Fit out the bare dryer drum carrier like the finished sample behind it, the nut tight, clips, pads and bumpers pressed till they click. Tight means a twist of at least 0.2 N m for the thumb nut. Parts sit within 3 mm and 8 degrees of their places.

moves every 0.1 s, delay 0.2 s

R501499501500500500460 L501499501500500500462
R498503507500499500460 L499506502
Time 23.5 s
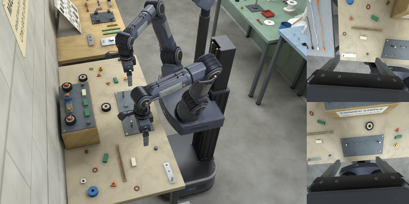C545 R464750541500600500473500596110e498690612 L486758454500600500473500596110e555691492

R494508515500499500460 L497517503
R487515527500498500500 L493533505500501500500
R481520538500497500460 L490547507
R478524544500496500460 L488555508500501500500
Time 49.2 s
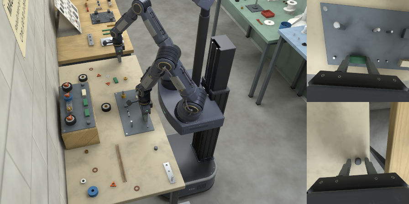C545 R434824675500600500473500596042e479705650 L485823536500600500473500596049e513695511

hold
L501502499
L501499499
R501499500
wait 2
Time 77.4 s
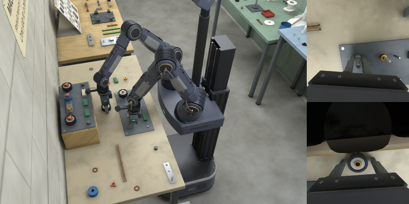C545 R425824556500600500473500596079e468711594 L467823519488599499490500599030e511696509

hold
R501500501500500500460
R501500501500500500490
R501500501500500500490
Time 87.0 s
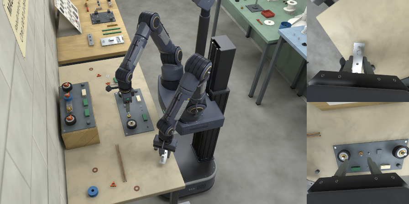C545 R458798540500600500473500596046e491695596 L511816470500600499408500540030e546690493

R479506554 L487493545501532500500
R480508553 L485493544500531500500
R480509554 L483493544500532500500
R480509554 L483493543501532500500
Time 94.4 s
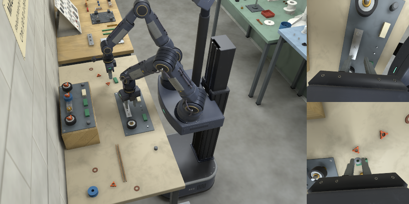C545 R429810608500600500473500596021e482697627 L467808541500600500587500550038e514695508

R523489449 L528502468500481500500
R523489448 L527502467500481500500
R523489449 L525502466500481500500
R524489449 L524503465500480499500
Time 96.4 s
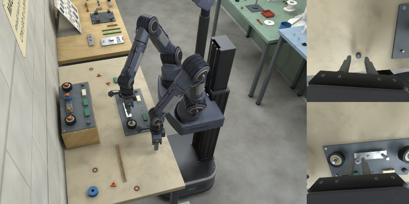C545 R462811538500600500473500596021e490699588 L501816482500600500490500600042e542691491

hold
R500500502 L500499502
R500500503 L499499503
hold
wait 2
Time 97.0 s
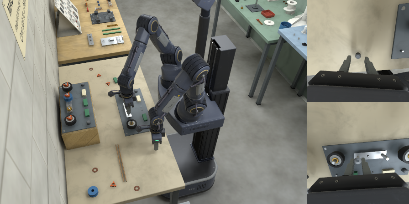C545 R461811538500600500473500596021e489699588 L501816482500600500490500600042e542691492

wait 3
R501501502 L501509501
R502504502 L501518501
R501507501 L501520501
R501508501 L501513501
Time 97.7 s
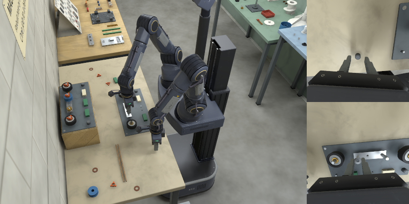C545 R462812539500600500473500596021e489699588 L501820482500600500490500600042e537692491

R501505501 L502506501
L501501501
hold
hold
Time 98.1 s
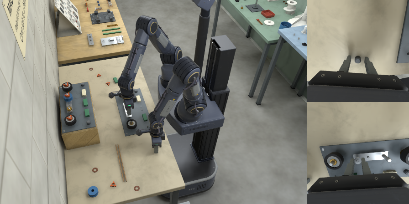C545 R462814539500600500473500596021e489700586 L501824482500600500490500600042e533694490

R500507501
R501514501
R501514501
R501508501
hold
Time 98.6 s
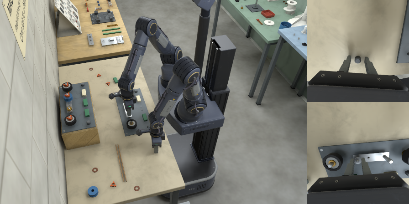C545 R462818539500600500473500596021e487702584 L501824482500600500490500600042e533694490

hold
hold
R501499501500500500514 L501500501500500500460
R501499501500500500511
hold
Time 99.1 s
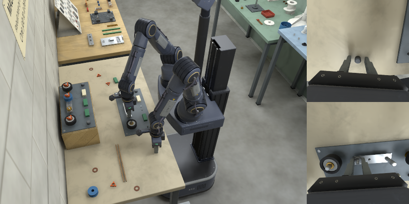C545 R462820539500600500473500596021e487702584 L501824482500600500490500600042e532694490

hold
hold
hold
hold
hold
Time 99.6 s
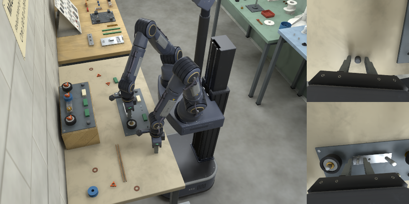C545 R462819539500600500473500596032e487702584 L501824482500600500490500600042e532694490

hold
hold
hold
hold
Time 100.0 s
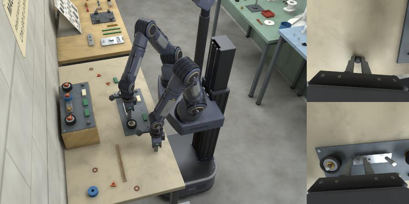C545 R462819539500600500473500596032e487702584 L501824482500600500490500600019e532694490

R500488501 L499490505
R500476503 L498482511
R501463512 L493481527
R502460524500498500500 L489487542
R501469539 L486490550
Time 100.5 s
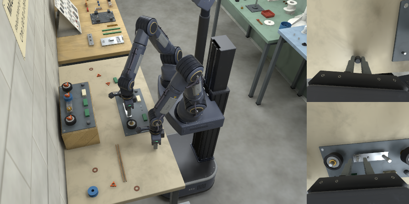C545 R462811540500600500473500596032e490698589 L500819487500600500490500600019e537692492

R501483550500498500540 L486492552e488496520
R501495557500498500500 L486494552
R501500558500498500500 L487496550
R498504556501498500500 L490502538
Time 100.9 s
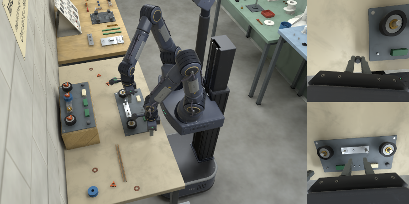C545 R461803559500600500470500595036e494691607 L493816507500600499490501600019e533690500

R494504556501498500500 L493508526
R488505555500497500500 L497507513
R483505554
R478505552501498500500
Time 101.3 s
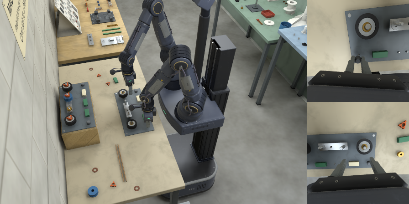C545 R458804581500600500467500594072e496690622 L490818519500600500490500600019e526691507

R474504549501498500500
R470505547501498500500
R468507547500498500500
R468513544500497501500
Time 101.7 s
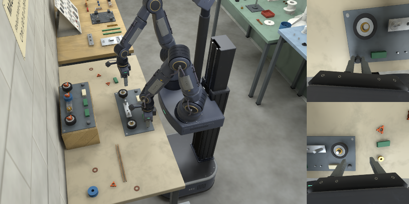C545 R447807602500600500464500593072e494691629 L490818519500600500490500600019e526691506

R470518540
R479521529501498500500 L501500500
R488521517
R496513505
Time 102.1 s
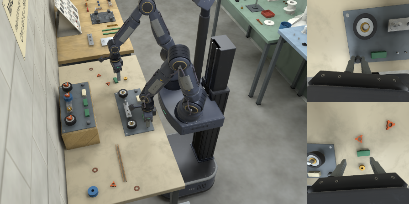C545 R435814618501600500461500592072e485696631 L490818519500600500490500600019e526691506

R500505501500500501500
hold
hold
hold
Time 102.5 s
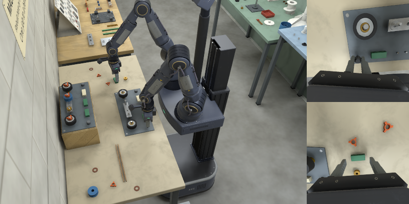C545 R434817619500600500460500592072e482697631 L490818519500600500490500600019e526691507

hold
R501499498 L501500499
L501500498
hold
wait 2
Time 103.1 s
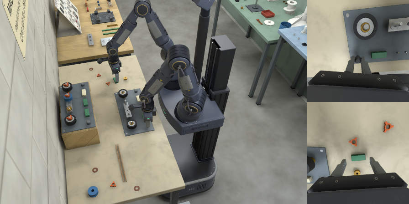C545 R434817619500600500460500592072e482697630 L490818519500600500490500600019e526691506

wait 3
R500508500 L500502500
R500517501 L500504500
R500518501 L500507500
R500512501 L500508500
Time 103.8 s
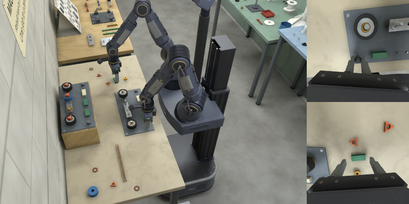C545 R434819619500600500460500592072e479699630 L490819519500600500490500600019e524691507

R501505500
hold
hold
hold
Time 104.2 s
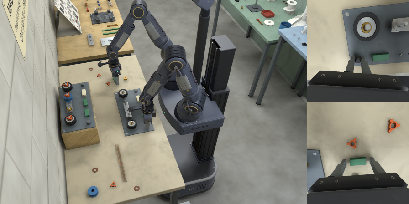C545 R434824619500600500460500592072e477700629 L489821519500600500490500600019e522692507

L501502500
L501505500
L501507500
R501500500 L501506500
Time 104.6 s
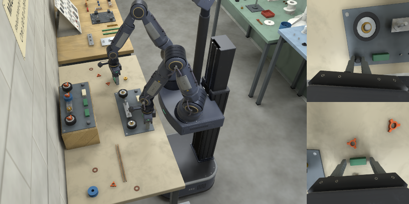C545 R434824619500600500460500592072e477700629 L489822519500600500490500600019e520692508

L501504500
hold
hold
L501501500
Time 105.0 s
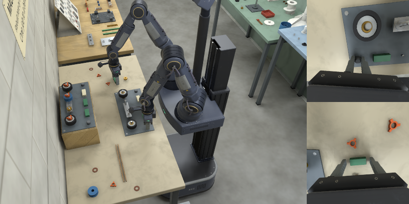C545 R434824619500600500460500592072e476701629 L489823519500600500490500600019e519692508

L501499500
L501498500
hold
hold
L501499500
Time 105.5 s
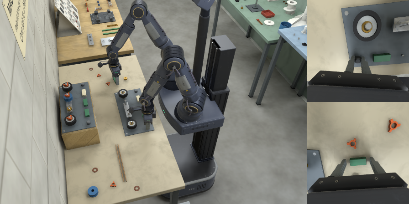C545 R434824619500600500460500592072e477701629 L489823519500600500490500600019e520692508

R501499500500500500460 L501500500500499500514
R501499500500500500460 L501500500500499500509
R500500500500500500460
R500500500500500500460
R501499500500500500460
R501499500500500501490
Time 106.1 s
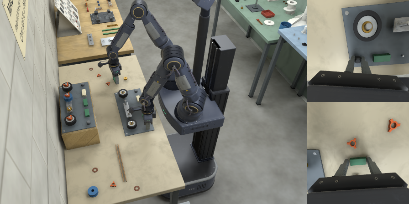C545 R434824619500600500460500592050e476701629 L489823519500600500490500599027e520692508

R501499500500500501490
R501499500500500500490
hold
hold
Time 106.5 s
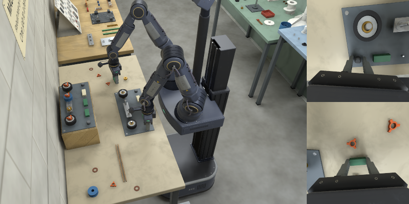C545 R434824619500600500460500592049e477700629 L489823519500600500490500599028e520692508

hold
hold
R503489498 L501488499
R508479495 L500477496
R521474486500501500500 L498472480500499500500
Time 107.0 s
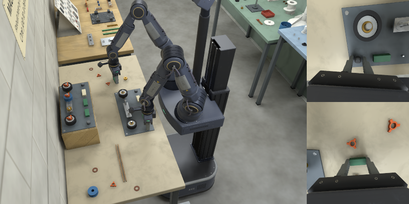C545 R434823619500600500460500592049e478700629 L489821519500600500490500599028e521692508

R535477477500502500500 L496476462500498500521
R543484470500503500500 L494485449500497500500
R546491467500503500500 L494494445500497500500
R544495465 L493500444500497500500
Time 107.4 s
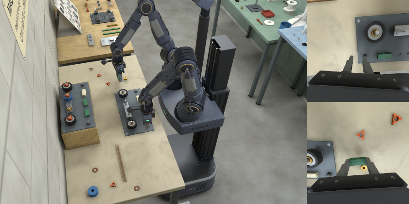C545 R446814611500600500463500593049e490693630 L488812506500600500487500599032e534690499

R542496463500502500500 L493501443500497500500
R538496460500503499500 L493502444499497500500
R535496457500503499500 L493501445499497500500
R530496452 L493501444499497500500
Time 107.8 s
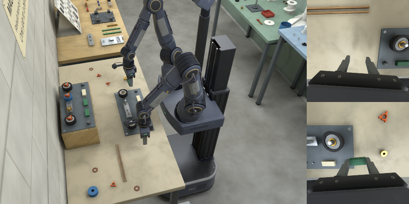C545 R463812596499600500466499594049e497690626 L485812483500600501483499599049e533692493

R525497450499502500500 L493501444500497500500
R519497447499503500500 L493502444499497500500
R516499446499503500500e501502460 L493502445499497500500
R514504446499503500500 L493501445
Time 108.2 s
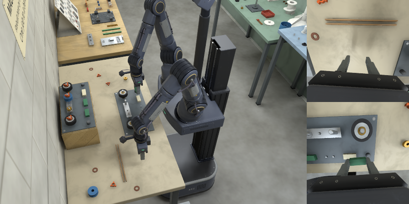C545 R473811576499600501469499595049e498689615 L483813460500600501479499598049e528697486

R513510449499502500500 L493501444500497501500
R509516464499502499500 L494502445500497501500
R505520480 L494503447499497500500
R502514493499501500500 L495508461499498500500
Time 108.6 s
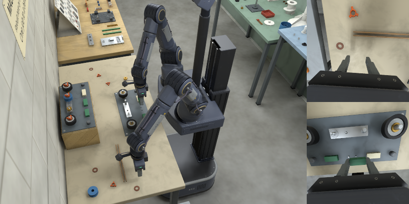C545 R479815557500600501472499596049e498692597 L480814436500600501475499597049e523704477

L497511476499498500500
L499508489
L500503497
hold
